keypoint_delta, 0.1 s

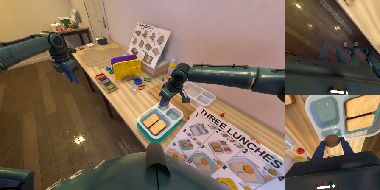R 124 434 390, -13 98 16, -77 0 -64, 50. L -380 357 476, 0 100 -1, 92 0 -39, 26. Base. Head 6 45. Camera 576, 0 70 71, 100 0 0

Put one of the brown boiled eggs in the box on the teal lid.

R501523502496501496503501502 L500500500 B500500500
